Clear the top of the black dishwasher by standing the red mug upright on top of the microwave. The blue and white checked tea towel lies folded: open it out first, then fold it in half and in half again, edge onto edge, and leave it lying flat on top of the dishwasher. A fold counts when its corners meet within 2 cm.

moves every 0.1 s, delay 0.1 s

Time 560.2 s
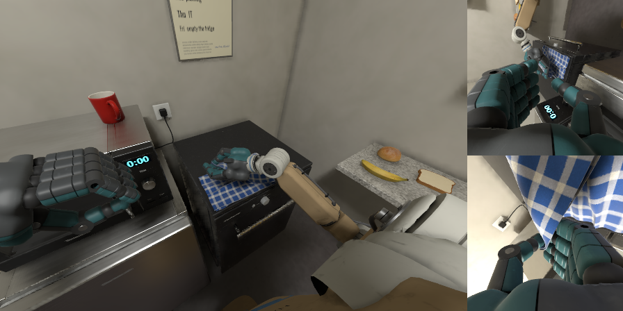C539 R479612370426548547492564423000t500487680i543507684m514507684r486507684l457507684e586615291 L438566300568551552463586465026t500527680i543476683m514476683r486476683l457476683e380598218 E469539

R494506488501495496500
R492508484502494495500
R493509482502493495500
R496509480503492494500
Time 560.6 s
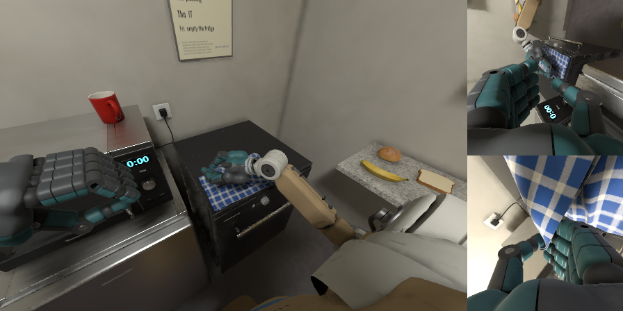C539 R477614366425551543500565424000t500487680i543507684m514507684r486507684l457507684e582618289 L438566300568551552463586465026t500527680i543476683m514476683r486476683l457476683e380598218 E469539

R498510480503492494500
R501511481502493493500
R504511482500495492500
R505510481500496492500
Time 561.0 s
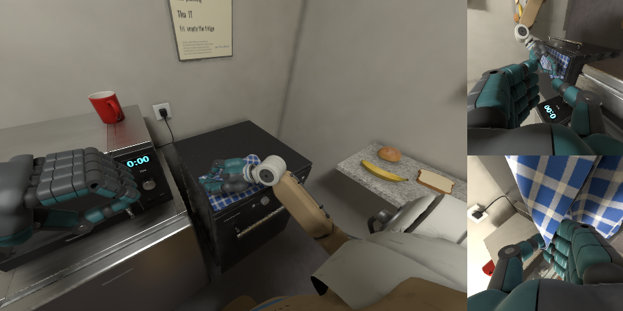C539 R476620358426556537514567427000t500487680i543507684m514507684r486507684l457507684e579621284 L438566300568551552463586465026t500527680i543476683m514476683r486476683l457476683e380598218 E469539

R506509481500496493500
R508509481500496493500
R509509482501496493500
R510509483500497492500
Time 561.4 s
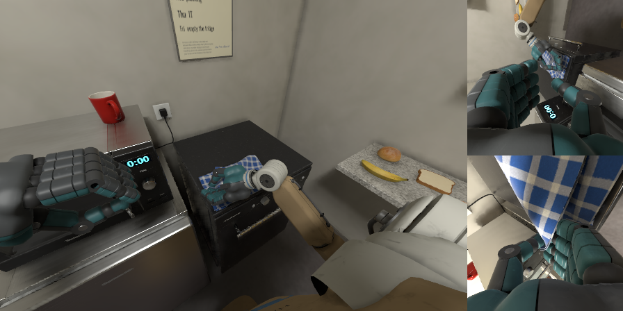C539 R479624351430563533526566429000t500487680i543507684m514507684r486507684l457507684e577623278 L438566300568551552463586465026t500527680i543476683m514476683r486476683l457476683e381598218 E469539

R510508483500498492500
R509506486500498494500
R508505489500498496500
R505502494499499497500
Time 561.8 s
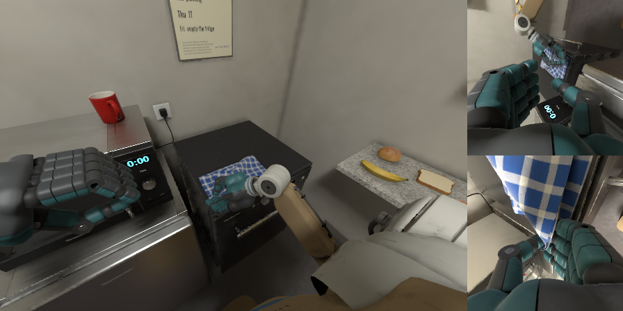C539 R483629344436570532535563431000t500487680i543507684m514507684r486507684l457507684e575625272 L438566300568551552463586465026t500527680i543476683m514476683r486476683l457476683e381598219 E469539

R502500497
hold
hold
hold
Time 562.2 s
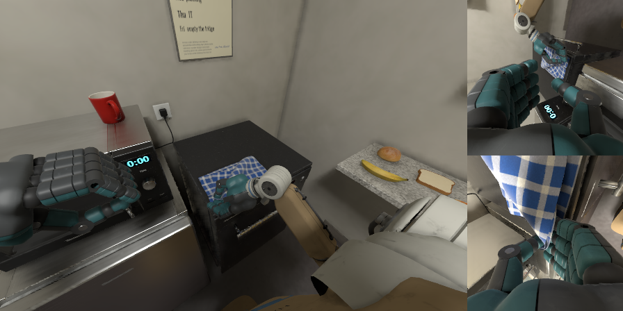C539 R484630342438572531537562430000t500487680i543507684m514507684r486507684l457507684e574625271 L438566300568551552463586465026t500527680i543476683m514476683r486476683l457476683e381598218 E469539

hold
hold
R501499500
hold
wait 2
